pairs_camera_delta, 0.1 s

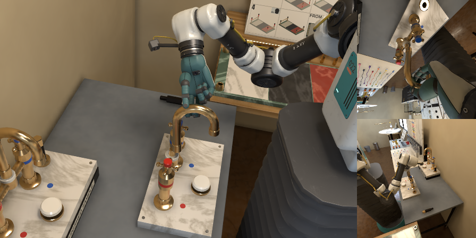R 25 -25 929, -12 75 -65, 34 65 68, 16, tips 16 30 124, 22 61 125, 5 61 125, -10 43 56, -22 42 51. Base. Camera 938, 8 -72 -69

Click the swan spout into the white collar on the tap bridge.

position x=+0 y=-1 z=-2 rotation rx=+0.0 ry=+0.1 rz=-0.1 grip=-15 thumb thumb_x=+6 thumb_y=+35 thumb_z=-15 index index_x=-1 index_y=-19 index_z=-8 middle middle_x=+0 middle_y=-16 middle_z=-8 ring ring_x=+0 ring_y=-1 ring_z=+0 little little_x=+0 little_y=+0 little_z=+0 | base forward=+0 left=+0 turn_left=+0.0
